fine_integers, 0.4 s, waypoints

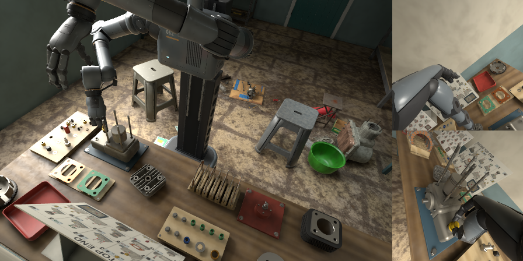R 444 -213 72, 1 0 -100, 77 64 0, 2, tips 14 34 123, 25 59 124, 6 45 63, -14 43 56. L 577 -111 456, 0 0 -100, -100 0 0, 96, tips 17 13 122, 29 -106 123, 6 -107 125, -18 -107 121. Base. Camera 946 400 832, -65 -24 -72, -43 90 9
44408,-21327,7190,13305,28390,0,184,1362,3376,12256,2460,5898,12398,560,4522,6343,-1362,4343,5604,57735,-11099,45640,-22213,22205,-25,9600,1684,1264,12196,2906,-10598,12349,560,-10690,12459,-1799,-10703,12099,0,0,0

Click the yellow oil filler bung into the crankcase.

44484,-21578,7427,13332,28447,-101,0,1931,5529,11473,2270,3819,11540,560,4520,6352,-1354,4352,5606,57976,-11203,45540,-22218,22212,3,9600,1684,1263,12196,2906,-10598,12349,560,-10690,12459,-1799,-10703,12099,7,0,8
